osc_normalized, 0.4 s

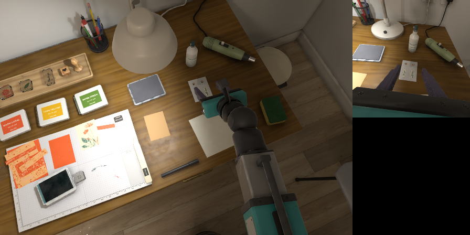R 708 417 77, 54 46 -70, 65 -76 0, 67. Camera 295 370 900, 31 12 -94, 38 -92 1

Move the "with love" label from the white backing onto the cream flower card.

[0.097, 0.023, -0.207, -0.002, -0.001, -0.013, 0.64]
